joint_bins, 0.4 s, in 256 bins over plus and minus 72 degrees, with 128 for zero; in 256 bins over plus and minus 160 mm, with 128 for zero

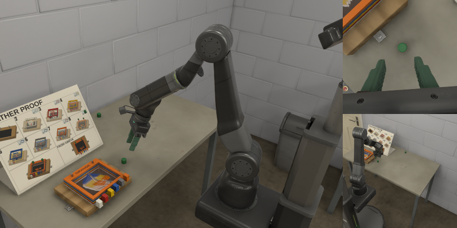R joints -14 29 99 21 38 -54, 512 103 99, 20 28 -94, 80 -60 -1, 46. Torso joints 455. Base. Camera -179 876 863, 47 -72 -51, -82 -57 6

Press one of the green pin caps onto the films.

129 132 127 129 127 124 107 128 128 128 128
